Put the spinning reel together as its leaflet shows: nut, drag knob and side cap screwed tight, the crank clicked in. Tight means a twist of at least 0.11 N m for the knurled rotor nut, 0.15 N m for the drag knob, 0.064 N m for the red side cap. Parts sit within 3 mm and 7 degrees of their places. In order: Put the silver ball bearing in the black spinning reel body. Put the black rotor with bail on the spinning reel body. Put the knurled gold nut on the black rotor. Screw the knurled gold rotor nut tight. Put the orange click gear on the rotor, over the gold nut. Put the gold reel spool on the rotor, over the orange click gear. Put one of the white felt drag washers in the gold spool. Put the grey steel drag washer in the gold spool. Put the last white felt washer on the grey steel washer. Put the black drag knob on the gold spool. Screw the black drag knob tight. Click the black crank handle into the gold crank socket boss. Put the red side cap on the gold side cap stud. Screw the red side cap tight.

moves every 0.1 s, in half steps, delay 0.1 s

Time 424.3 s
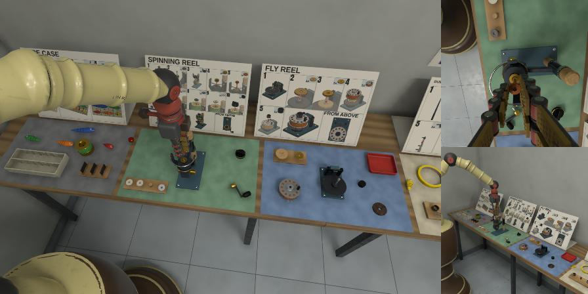C556 R462679366500600499516501599016e412551295

hold
hold
hold
R499496496
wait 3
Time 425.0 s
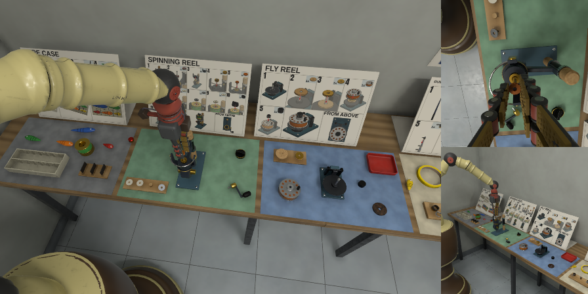C556 R462679366500600499516501599016e412551294

hold
R497498499
R497500499
R497502499
R497502499
R497502499
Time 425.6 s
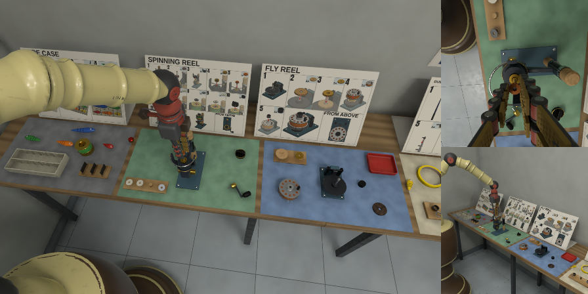C556 R462680366500600499516501599016e412551295

R499504496
R499506496
R499508498
R497508499
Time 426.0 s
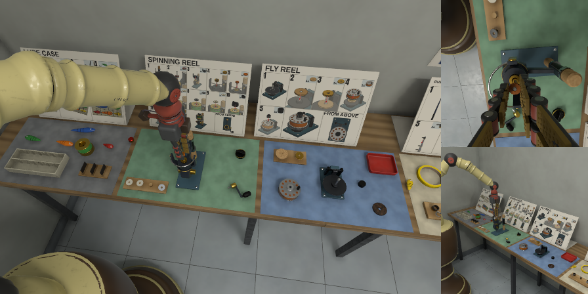C556 R462682366500600499516501599016e412552295

R497506499
R499506498
R499506498
R499508496
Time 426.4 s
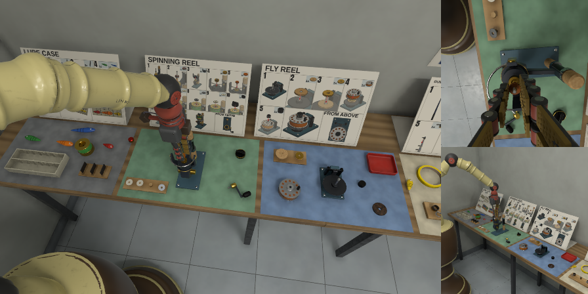C556 R462684366500600499516501599016e413552296

R497508497
R497508497
R499508498
R499506498
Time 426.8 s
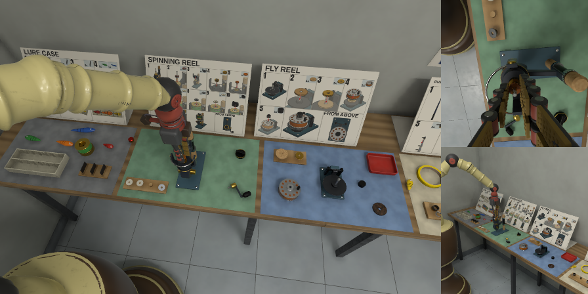C556 R462686366500600499516501599016e413553297

R499506498
R499504498
R497504497
R497502499
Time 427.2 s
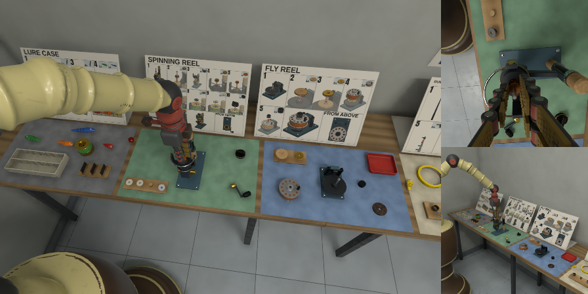C556 R462688366500600499516501599016e414554298

R499502498
hold
hold
R499500498
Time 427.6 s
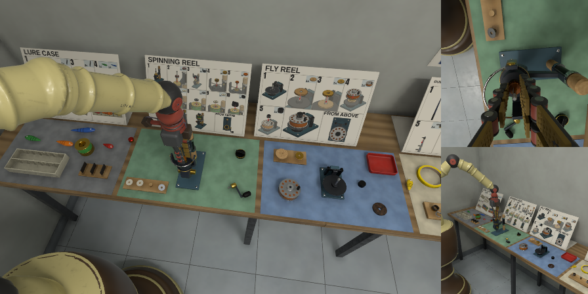C556 R462689366500600499516501599016e414554298

R499498498500500500514
R499498496500500500508
hold
hold
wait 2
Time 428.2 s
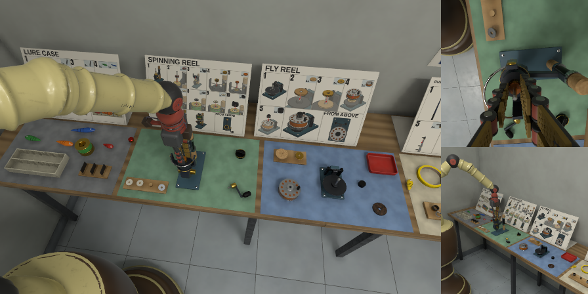C556 R462689366500600499516501599021e414554298

R497496499
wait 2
R499496498
hold
R499494498
R499486496
